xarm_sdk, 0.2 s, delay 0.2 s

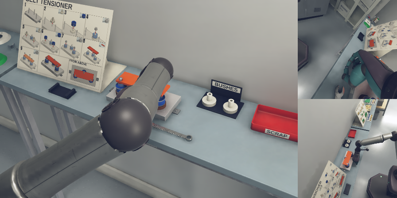R 529 -8 894, -1 0 -100, -10 100 0, 2, tips 21 35 106, 18 58 109, 6 45 63, -10 43 56, -22 42 51. Base. Camera -100 -523 1641, 64 43 -64, 52 -85 -6
arm.set_servo_cartesian([529.4, -7.8, 894.2, 179.7, -0.3, -174.4])
arm.set_gripper_position(15)
arm.move_thumb(20.7, 34.6, 105.6)
arm.move_index(18.2, 57.8, 108.6)
arm.move_middle(6.5, 44.6, 62.6)
arm.move_ring(-10.4, 43.3, 55.6)
arm.move_little(-22.1, 42.1, 50.9)
base.move(0.0, 0.0, 0.0)

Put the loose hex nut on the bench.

arm.set_servo_cartesian([529.1, -8.0, 878.2, 179.8, -0.2, -174.4])
arm.set_gripper_position(0)
arm.move_thumb(20.7, 45.0, 100.3)
arm.move_index(19.9, 48.6, 103.5)
arm.move_ring(-10.6, 43.6, 55.3)
arm.move_little(-21.7, 42.1, 51.0)
base.move(0.0, -0.1, 0.0)
